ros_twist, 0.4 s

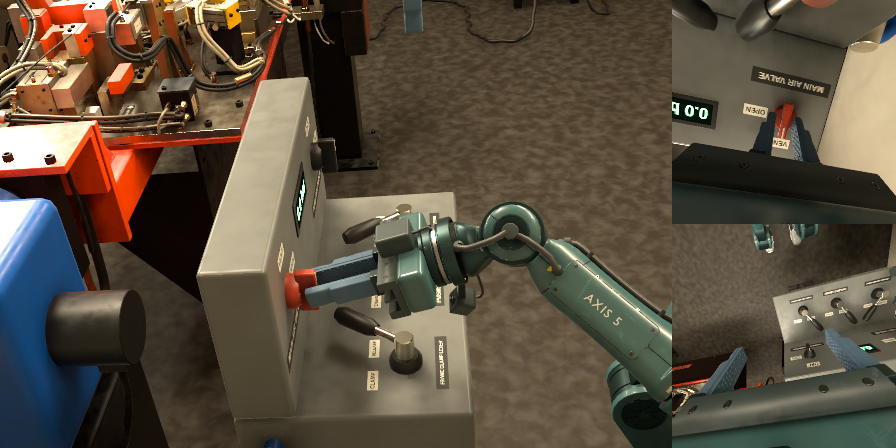R 473 -86 1218, 0 0 -100, 0 100 0, 110. L 584 249 1044, 97 0 -25, 0 100 0, 23. Camera 456 944 1593, 12 -82 -56, -99 -7 -11

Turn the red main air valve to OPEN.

right_twist: {linear: {x: 0.000, y: 0.000, z: 0.000}, angular: {x: 0.00, y: 0.00, z: 0.00}}
right_gripper: {position: 0.110}
left_twist: {linear: {x: 0.006, y: 0.000, z: -0.002}, angular: {x: 0.20, y: 0.01, z: 0.01}}
left_gripper: {position: 0.000}
